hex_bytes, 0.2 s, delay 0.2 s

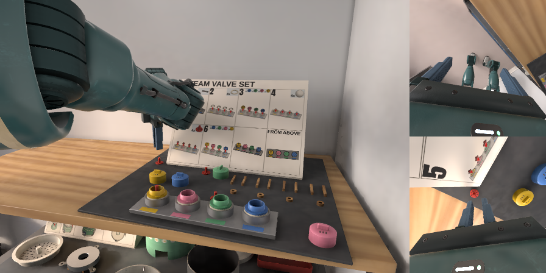R -152 248 820, -1 100 0, 41 0 -91, 20. L -595 85 495, 0 100 0, 96 0 28, 110. Base. Camera 1141, 0 26 97, 100 1 0

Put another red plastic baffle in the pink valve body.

8047FF806800800800D1C800800800800800800000800800800
